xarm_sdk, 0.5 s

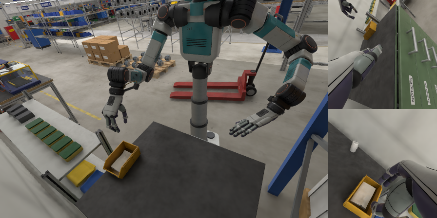R 598 -119 1187, 2 9 -100, 99 12 4, 45, tips 15 18 122, 24 77 123, 6 78 123, -8 32 79, -18 32 70. L 297 380 1073, 27 10 -96, -55 83 -7, 26, tips 55 -104 74, 27 -140 92, 4 -150 96, -18 -142 93, -39 -121 80. Camera 873 361 1643, -61 -49 -62, -55 83 -12
right.set_servo_cartesian([597.6, -119.1, 1187.0, 178.0, -5.1, 97.3])
right.set_gripper_position(409)
right.move_thumb(15.0, 17.7, 122.0)
right.move_index(23.8, 77.2, 122.6)
right.move_middle(6.3, 77.7, 122.8)
right.move_ring(-8.4, 31.7, 78.5)
right.move_little(-18.3, 32.3, 70.4)
left.set_servo_cartesian([297.4, 379.6, 1073.2, -175.9, 16.3, -145.6])
left.set_gripper_position(239)
left.move_thumb(55.5, -103.7, 74.1)
left.move_index(26.8, -140.1, 92.2)
left.move_middle(4.5, -149.7, 96.3)
left.move_ring(-17.5, -141.6, 92.8)
left.move_little(-39.4, -121.0, 80.3)

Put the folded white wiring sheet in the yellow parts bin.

finish()
